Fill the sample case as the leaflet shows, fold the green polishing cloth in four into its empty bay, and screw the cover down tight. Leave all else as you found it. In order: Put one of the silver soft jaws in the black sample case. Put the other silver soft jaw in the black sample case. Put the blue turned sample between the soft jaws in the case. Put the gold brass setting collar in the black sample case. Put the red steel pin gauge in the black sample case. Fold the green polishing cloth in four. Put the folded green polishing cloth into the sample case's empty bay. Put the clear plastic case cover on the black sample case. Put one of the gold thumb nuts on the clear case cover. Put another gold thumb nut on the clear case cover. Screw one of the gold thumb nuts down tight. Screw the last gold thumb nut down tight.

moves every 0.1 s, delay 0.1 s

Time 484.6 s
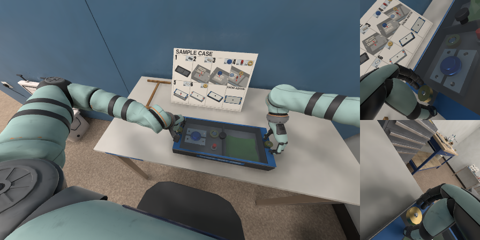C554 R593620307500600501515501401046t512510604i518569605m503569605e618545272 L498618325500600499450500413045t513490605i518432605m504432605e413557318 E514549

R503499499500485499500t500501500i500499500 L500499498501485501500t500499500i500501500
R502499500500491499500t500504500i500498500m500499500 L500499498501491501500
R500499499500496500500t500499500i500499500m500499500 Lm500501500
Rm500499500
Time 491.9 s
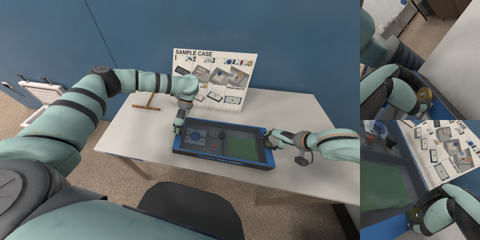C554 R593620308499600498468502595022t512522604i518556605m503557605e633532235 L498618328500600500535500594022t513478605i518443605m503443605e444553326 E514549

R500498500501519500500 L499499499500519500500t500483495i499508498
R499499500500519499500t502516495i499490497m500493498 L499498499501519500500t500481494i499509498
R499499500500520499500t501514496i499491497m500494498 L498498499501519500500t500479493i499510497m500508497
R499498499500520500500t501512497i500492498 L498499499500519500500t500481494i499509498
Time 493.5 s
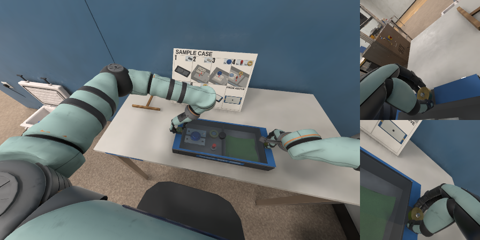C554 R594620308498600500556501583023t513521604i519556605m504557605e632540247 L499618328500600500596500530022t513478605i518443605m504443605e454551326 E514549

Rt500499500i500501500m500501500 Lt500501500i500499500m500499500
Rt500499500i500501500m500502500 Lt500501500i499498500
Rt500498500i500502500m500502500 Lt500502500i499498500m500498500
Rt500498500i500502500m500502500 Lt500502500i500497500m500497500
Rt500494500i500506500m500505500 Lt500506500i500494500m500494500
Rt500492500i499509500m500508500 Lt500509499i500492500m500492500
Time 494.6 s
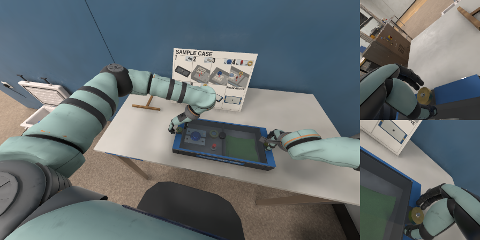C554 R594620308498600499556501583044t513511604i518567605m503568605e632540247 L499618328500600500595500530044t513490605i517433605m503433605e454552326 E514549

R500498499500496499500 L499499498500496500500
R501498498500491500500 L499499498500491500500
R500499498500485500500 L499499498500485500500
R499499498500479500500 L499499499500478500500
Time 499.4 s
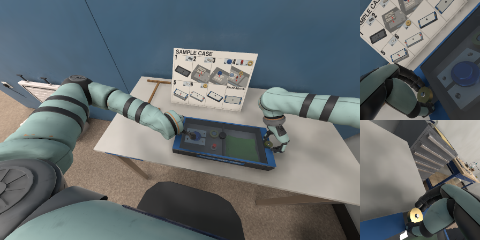C554 R594620307501600502545501411031t513518605i518561605m503561605e617544273 L499618326500600500486500401032t513483604i517439605m503438605e424558322 E514549

Rt500499500m500495500 Lt500496500i500504500m500504500
Ri500495500m500495500 Lt500496500i500504500m500505500
Ri500499500m500495500 Lt500501500i500499500m500505500
R499498498500501500500t500505499i500497499m500499499 L500499498500502500500i500499500m500502500
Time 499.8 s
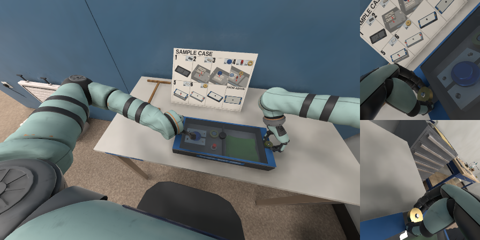C554 R594620307501600502545501411026t513517605i518556606m503556605e617544273 L499618326500600500486500401025t513481605i518442606m503443605e424558322 E514549

R499498499500508500500t501514497i499492497m500497498 L499499498500509500500t500492498i500506499
R499499499501516500500t502521495i499488496m500495498 L499499499500516500500t501484496i500511497m500504498
R499498499501519500500t502521494i499487496m501494498 L499499499500519500500t501483496i500512497m500505498e484494495
R500498498500519500500t502513497i500491498m501496499 L500498498500519500500t501485496i500509497
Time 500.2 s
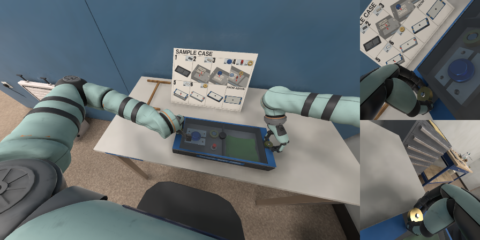C554 R594620307501600502530502405023t512520604i518555605m503555605e617543273 L498618326500600500470500405023t513479604i518443605m503444605e421557321 E514549

R500498498500519501500 L500498498500519500500t501483495i499510497
R500498499500519501500t502515496i499491497 L499498499500519499500t501483495i499511497m501505498
R500498499500519500500t502516496i499490497m500495498 L500498498500519499500
R500498498500519500500 L500498498500519500500t501482495i499512497m501506498
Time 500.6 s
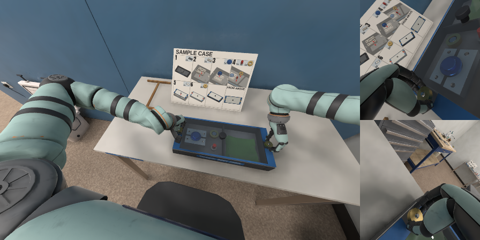C554 R594620307501600501501501400023t512520604i518555605m504556605e618543272 L498619326500600500444500417022t513478604i518443605m503444605e414555319 E514549

R500499498501519500500 L499498499499519500500t501481494i499513496
R500499498501519500500 L499499499499519500500
R500498498500519500500e503498496 L500499498500519500500
R500498498500519500500t503519495i499488496m500494498 L500498498500519500500
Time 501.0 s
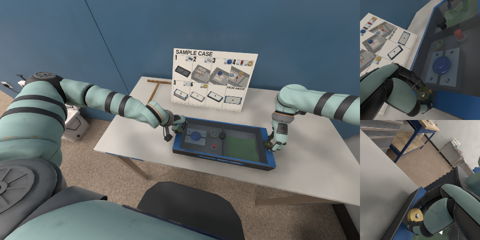C554 R594620307502600501471502404023t512520604i518554605m503556605e620543270 L498619326499600500422500438022t513478604i518443605m503444605e410552317 E514549

R499498498500519500500t504520494 L499498498500519499500
R499498498500519501500 L499498498500519499500
R499498498501519501500 L499499498500519500500
R499498498501519500500 L499499498500519501500e507482504
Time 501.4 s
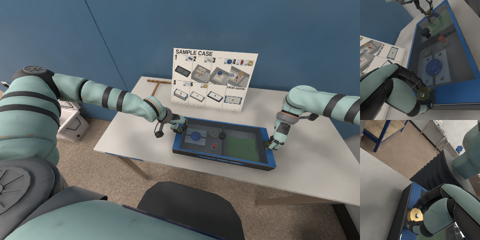C554 R593620307502600501445501417022t512520604i518554605m503555605e622543266 L498618325500600500407500463022t513478604i518443605m503444605e408547316 E514549

R499498498500518500500 L499499498500519501500
R499498498500518500500 L499499498500519500500
R499498498500519500500 L499499499500519500500
R499498498501519500500e505496491 L499499499500519500500
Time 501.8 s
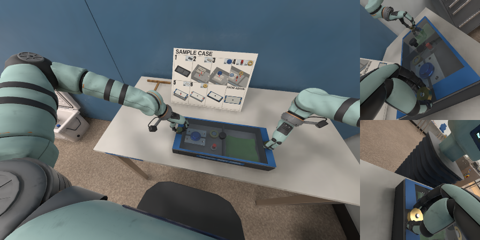C554 R593620307502600500423502436022t512520604i518554605m503555605e625542262 L497618326500600500400500491022t512478604i518443605m503443605e411540317 E514549

R499498498501519500500 L499499499500519500500
R499498498500519500500 L499499499500519500500
R499498498500519501500 L499498499500520500500
R499498498500519501500 L498498499500520500500
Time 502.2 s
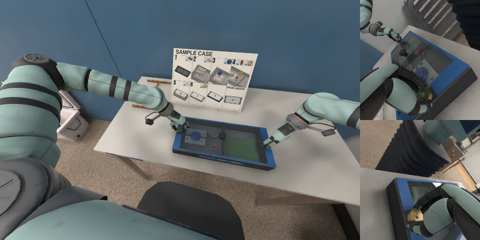C554 R593620308502600500408502461022t512520604i518554605m503556605e628541257 L497619326500600500402500520022t513478604i518443605m503443605e413541318 E514549

R499498498500519500500 L498498499500519500500
R498498498501519500500 L498498499500519500500
R498498498501519500500 L498498499501519500500
R499498498500518500500 L498498499501519500500
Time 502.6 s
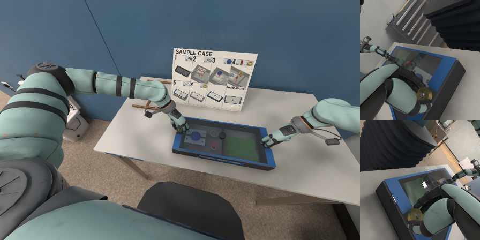C554 R593620308501600500400501490022t512520604i518555605m503556605e630540250 L497618327500600499413500549022t513478604i518443605m503443605e414547319 E514549

R499498498500518500500e503495490 L498498499500519500500
R498498498500519500500 L498498499500519500500
R499498498501519500500 L499498499500519500500
R499499498501519500500 L499498499500519500500e517501506
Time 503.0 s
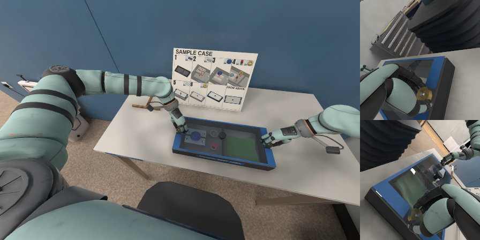C554 R593620308501600499402501519022t512521604i518555605m503556605e632538245 L497618327500600500431501572022t512478604i518443605m503443605e419550321 E514549

R498499498500519500500 L499498499501518500500
R498499498500519500500 L499498499501518500500
R498499498500519500500e500492494 L499498499500519501500
R498498499500519500500 L498499499500519501500
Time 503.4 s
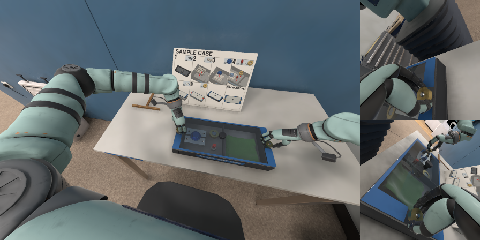C554 R593620308501600499412501547022t512521604i518555605m503556605e633536240 L497618327500600500454500589022t513478604i518443605m503443605e425550323 E514549

R498498499500518500500 L498499499500519500500
R498498499500518500500 L499499499500519500500
R498498499500519499500 L499499499501519500500
R498498498500519499500 L498498499501519500500
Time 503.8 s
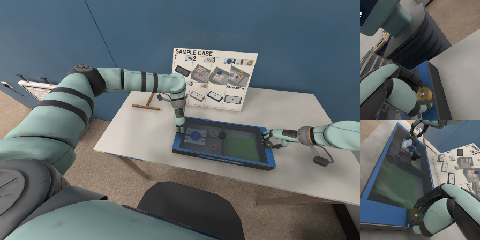C554 R593620308500600499429501571022t512521604i518555605m503556605e633532238 L497618327500600499482501598022t513478604i518443605m503443605e432551325 E514549

R498498498500519500500e495485507 L498498499500518500500
R498498498500518500500 L498499499500518500500
R498498498500518500500 L498498499501519500500
R498498498500519499500 L498498499501519500500t503482495m501508497
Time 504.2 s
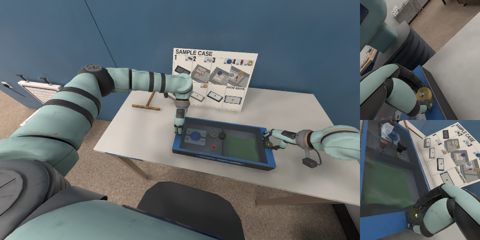C554 R593620308500600499452501588022t512521604i518555605m503557605e631526239 L497618327500600499511501599022t512478604i517443605m503443605e438552326 E514549

R498498498500519499500t505518495i499486495m501492497 L498498499500518500500
R498498499501519499500 L498498499500519500500e516496501
R499498499501519500500 L498498499500519500500
R499498498501519500500 L498498500501519500500
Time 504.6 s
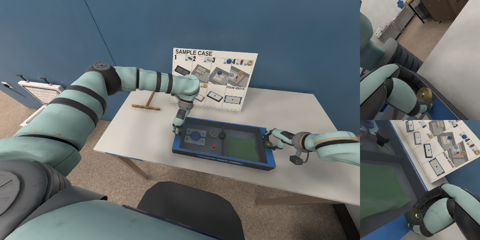C554 R593620308499600499479501598022t513521604i519555605m503557605e633532235 L497618328500600499540501592022t513478604i517444605m503443605e444551326 E514549

R498498499500519499500 L499498500501519500500
R498498499500519499500 L499498500500519500500
R498498499500519500500 L498498500500518500500
R499498499500520500500 L498498500500519500500
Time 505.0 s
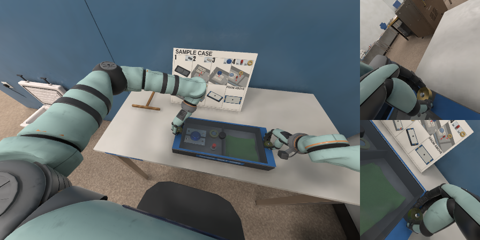C554 R594620308499600500509500600022t514522604i519556605m503557605e634535236 L498618328500600499565500576022t513478604i517444605m503443605e449550326 E514549

R499498498500519499500 L499498499500519500500
R499498498500519499500 L499498499501519500500
R499498499500519499500t501516495i498485495 L499498499501519500500
R498498499500518499500 L499498499500517500500
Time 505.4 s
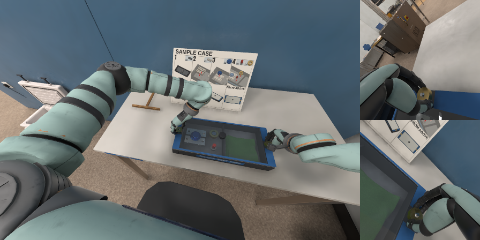C554 R594620308498600500538500593022t515522604i519556605m503557605e633538240 L498618328500600500584500554022t513478604i517444605m503443605e452550326 E514549

R498498499500511499500e497499513 L499498500500510500500
L499498500500504500500
hold
R499498498
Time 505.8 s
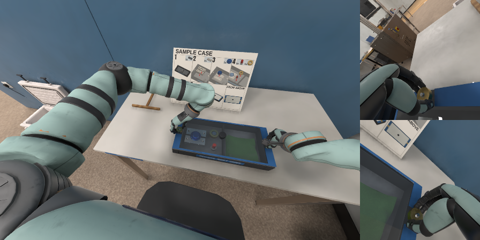C554 R594619308499600501550500587022t514522604i518556605m503557605e632538245 L498618328500600499591501542022t513478604i517444605m503443605e453550326 E514549

Rt501513497i499489497m501494498 Lt501486496i500509498m500506498
Rt500504499i500496499m500498499 Lt500495499i500503499m500502499
Rt500499500i500501500m500501500 Lt500501500i500499500m500499500
Rt500499500i500501500m500501500 Li500499500
Rt500498500i500501500m500502500 Lt500502500i500499500m500498500
R499498499t500498500i500502500m500502500 Lt500502500i500498500m500498500
Rt500495500i499506500m500505500 Lt500506500i500494500m500494500
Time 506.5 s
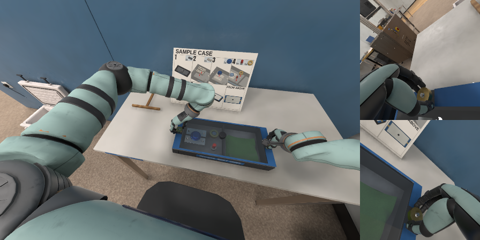C554 R594619308499600500549500587027t514520604i519559606m503559605e632538245 L498618328500600499591501542027t513481604i518441605m503441606e454550326 E514549

Rt500492500i499510499m500509499 Lt500509500i500491500m500492500
Rt499493500m500507499 Lt500507500i500493500
Ri500504500m501504500
hold
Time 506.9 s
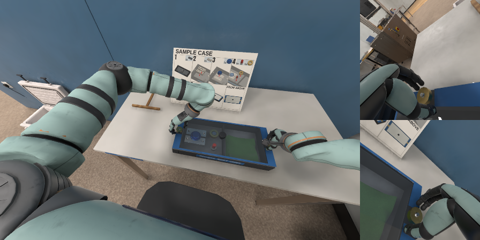C554 R594619308499600500549500587042t513512604i518568605m503567605e632538245 L499618328500600499591501543042t513488605i518433605m503433606e454550326 E514549

hold
Rt500498500m500501500 L499499499500499500500t500501500i500499500m500499500
R500499498500496500500i500501500 L499499498500495500500
R501500497500491500500t500499500 L499499497500491500500
R500500497500485500500 L499499498501485500500
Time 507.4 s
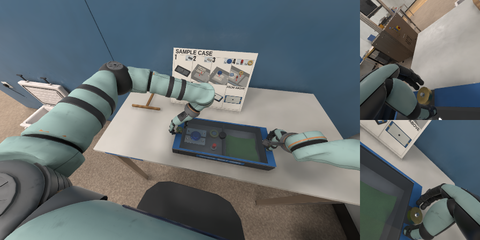C554 R595619308499600500547500588045t513510604i518568606m504568605e632538244 L499618328500600499589501546044t513489605i518432605m503432606e454550326 E514549

R499499498500479500500 L499498499501479500500
R499498499500472500500 L498499499500472499500
R500498500500466500500 L498499499500466499500
R500498500500464500500 L498499499500463500500
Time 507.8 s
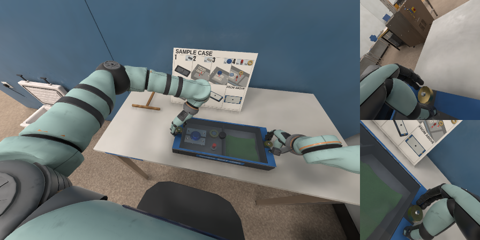C554 R595620308500600500517500599046t513510604i518569605m503569605e634536238 L498618328500600500570500571045t513489605i518432605m503432606e451550326 E514549

R500498499499465500500 L499498500500464500500
R499498500500472500500 L499498500499472499500
R499498501501479501500e496485509 L498499500499479499500
R499498500500482501500 L498499500500482500500
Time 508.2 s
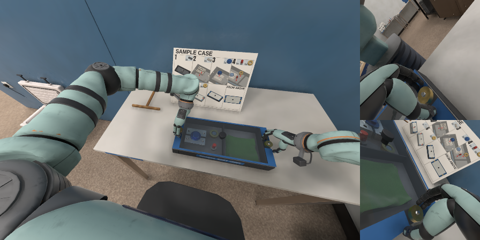C554 R595620308501600499467501594046t513510604i518569605m503569605e634532235 L498618328500600500526500597045t513489605i518432605m503432606e443551326 E514549

R499498499499483500500e492482518 L498498499500483500500
R499498500500482499500 L499498499500482500500
R499498500500481499500 L499499499500481500500
R498499498500481500500 L499499499500481499500
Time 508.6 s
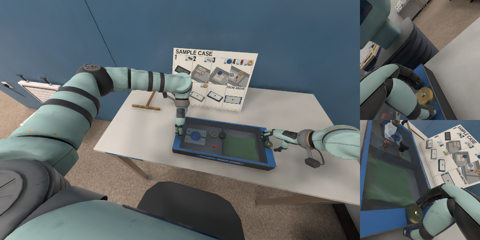C554 R595620309500600499443501582046t513510604i518569605m503569605e632526239 L498618328499600500497500600045t513489605i518432605m503432606e437551326 E514549

R498498498500479500500 L500498499500480499500e486498498
R498498499500473500500 L499499499500473500500
R498498500500467500500 L499499499500466500500
R498498500500464500500 L498499500500464499500
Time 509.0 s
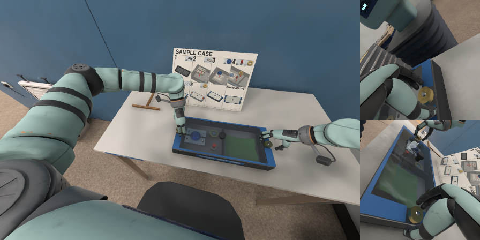C554 R594620309501600499418502558046t513510604i518569605m503569605e633534239 L497618328499600500463500593045t513489605i518432605m503432606e429551325 E514549

R498498499500463500500e495511524 L498499500500463499500
R498498499500463500500 L498499499500463500500e476490492
R499498499499464499500 L498499499500463500500
R500499499499464499500 L499498499500463499500
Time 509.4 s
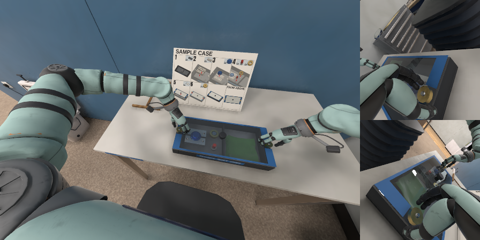C554 R593620308501600500400501505046t513510604i518569605m503569605e632539247 L497618327499600500419499558045t513489605i518432605m503432606e418548321 E514549

R500499499500464499500 L499498498501463499500
R499499499500467499500e488504526 L499499499501466500500e500471498
R499499499499469499500 L499498498500469500500e502478499
R500499499500468499500 L499498497499468500500e491506496
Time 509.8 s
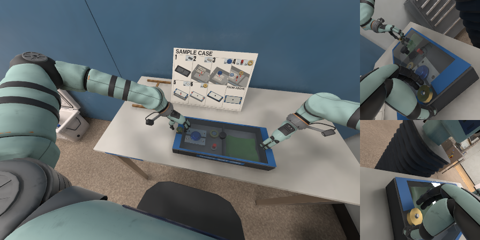C554 R593620308501600501412501452046t513510604i518569605m503569605e628542257 L497618327499600500400499506045t513489605i518432605m503432606e413538319 E514549

R500499499500465498500 L500499498500465500500
R499498499500464498500 L500499500501463500500
R499498500500464498500 L499498501501462499500
R500499500500464499500 L500498500502462499500
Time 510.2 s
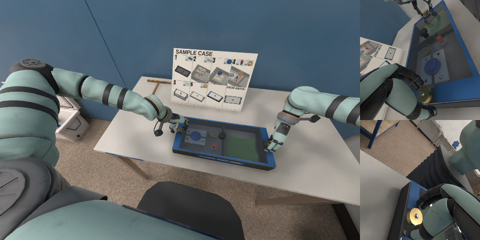C554 R593620307501600501448501415046t513510604i518569605m503569605e622543266 L497619326499600499410498456045t513489605i518432605m503432606e409545317 E514549

R500499499500464499500 L501499499501462500500
R500499499500464499500e490497512 L501499499501462501500
R499499499500464499500 L500499499501463501500e529512511
R499499499500468499500 L500499499501467501500
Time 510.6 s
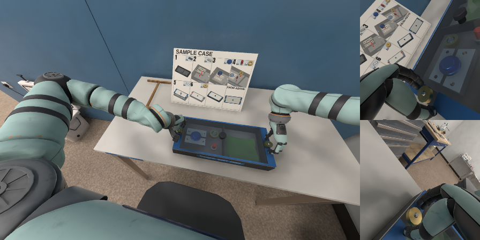C554 R593620307500600502502502400046t513510604i518569605m503569605e618543272 L498618326500600499449499414045t513489605i518432605m503432606e415554319 E514549

R499498499500474499500t500501500i500499500 L500499500501473501500t500499500i500501500m500501500
R500498499500480499500t500503500i500498500m500499500 L501498500501479501500t500497500i500502500
R502498500500485499500t500509500i500495500m500497500 L501498499500484501500t500492499i500505499m501503499
R502499500500490500500t500503500i500498500m500499500 L501499498500490501500t500499500i500501500m500501500
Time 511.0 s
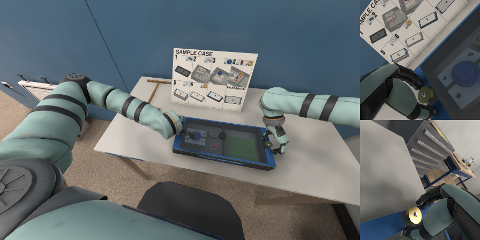C554 R593620307501600502542501409045t513511604i518568605m503569605e617544273 L498618326501600500490500401044t513489605i518433605m503432606e425556323 E514549

Rt500499500m500499500
Ri500501500
Ri500501500 Lt500502500
Rt500500501i500499500 Lt501500500m500501500
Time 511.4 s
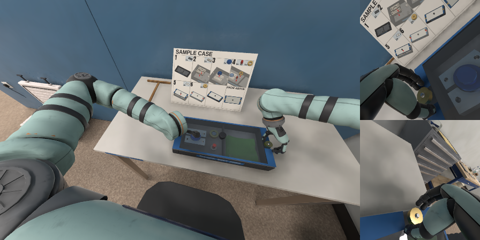C554 R594620307500600502550501414041t513513604i518566605m504567605e617544273 L499618326500600500498500400041t513487604i518434605m503433606e428556324 E514549

Rt500503500i500498500m500499500 Lt500497500i500502500
Rt500508499i500495499m500498499 L500498498t500492499i500505499m500503499
Rt500505500i500495500m500495500 L500498498501499501500t500495500i500505500m500505500
Rt500504500i500495500 Lt500496500i500504500m500505500
Rt500498500i500496500m500496500 L499499499500500500500t500497500i500504500m500505500
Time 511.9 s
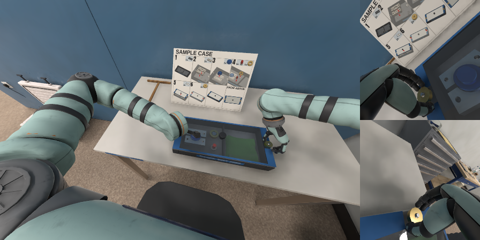C554 R594620307500600502550501413032t513518604i518561605m504564605e617544273 L499618326499600501499501400032t513482604i518438605m503437605e429556324 E514549

Ri500495500m500495500 Lt500497500i500504500m500505500
Ri500495500 Lt500497500i500504500m500505500
Ri500496500m500496500 Lt500497500i500499500m500505500
Ri500499500m500496500 Lt500501500i499500500m500501500
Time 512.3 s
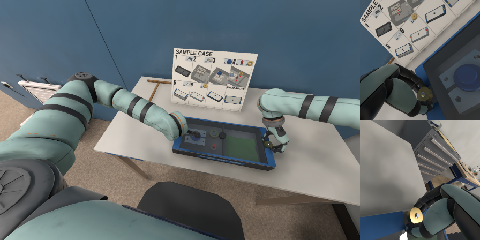C554 R594620307500600502550501413029t513516604i518556605m504558605e617544273 L499618326499600500499500400025t513480604i518441605m503443606e429556324 E514549

R499498500i500501500m500496500 Lt500493499i500505499m500502499
Rm500496500 Lt501487497i500509498m501504498
Rt500502500i500498500m500500499 Lt501488497i500508498
Rt501509499i500493498m500498499 Lt501487496i499508498m501505498
Rt501516497i499488497m500495498
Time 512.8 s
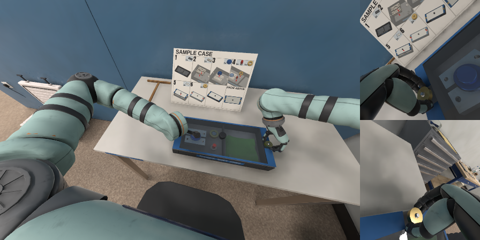C554 R594620307500600502550501413027t513517604i518557606m504556605e617544273 L499618326499600500499500400023t513478604i518442605m504443605e429556324 E514549

Rt502519495i499486495m500493498
Li500508498
R499498499500505500500t502519495i499485496m500492498 L499498499500505500500t501487496i500509498
R499498499500513500500 L499498499500513500500t501486496
R499499499500517500500 L499498498500518500500
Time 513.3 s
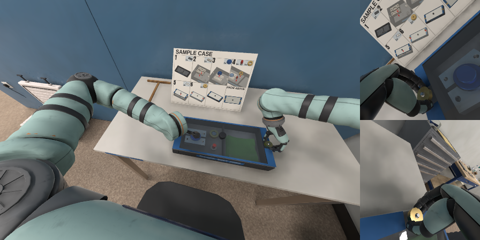C554 R594620307500600502547501412022t513520604i518555605m503555605e617544273 L499618326499600500496500400023t513478604i518442605m504443605e428557324 E514549

R499499498500519500500m501493497 L500498498500519500500e483496496
R499498498500520500500 L500498499500519499500
R500499498500519500500 L499498499500519499500t501485496i499510497m500506498
R500499498500519500500e500497500 L499498498500519500500t501484495i499511497m500507498
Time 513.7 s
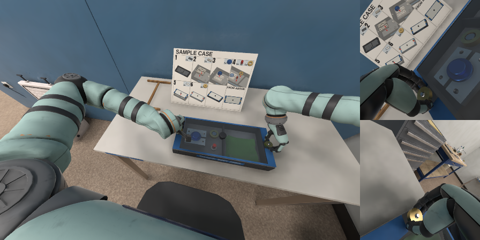C554 R594620307501600501521501402022t513520604i517554606m503554605e617543273 L499618325499600500468500405023t513478604i518442605m504443605e421556321 E514549

R500498498501519500500 L499498498500519500500t501483495
R500498498501519500500 L499498498499519500500t501483495i499512497
R500499498500519500500 L499498498499519500500
R499499498500519500500 L499498498500519500500
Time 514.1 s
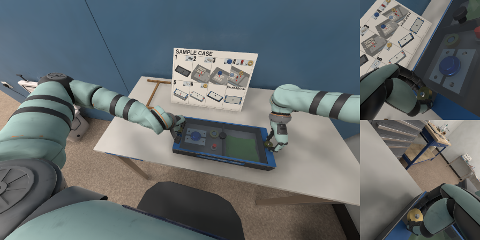C554 R594620306501600501491502400022t511519604i517554606m503555605e618542271 L498618325499600500442500419022t514477604i518442605m503443605e414553319 E514549

R499498498500519500500 L499498498500519500500
R499498499500519501500 L499498498500519500500e492489497
R499499499501519501500 L498498498500519500500
R499498498501519500500 L499498498499519500500
